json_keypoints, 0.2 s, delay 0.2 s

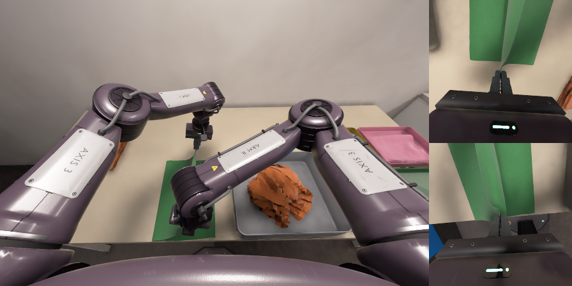R 260 78 116, 12 21 -97, -9 -97 -22, 2. L 579 77 115, -7 21 -97, -8 97 22, 2. Base. Head 0 50. Camera 132 -14 678, 64 1 -77, 0 -100 -1
{"right": {"points": [245.4, 53.1, 232.5, 260.6, 88.9, 118.4, 258.7, 67.2, 113.5]}, "left": {"points": [588.2, 51.7, 232.2, 578.3, 87.7, 117.6, 580.1, 66.4, 112.8]}, "base": [0.0, 0.0, 0.000], "head": [0.001, 0.874]}

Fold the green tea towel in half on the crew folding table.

{"right": {"points": [243.8, 50.8, 231.9, 259.0, 87.0, 118.1, 256.5, 67.8, 113.4]}, "left": {"points": [588.0, 52.0, 232.4, 577.8, 86.8, 117.6, 580.2, 67.4, 113.2]}, "base": [0.0, 0.1, 0.000]}
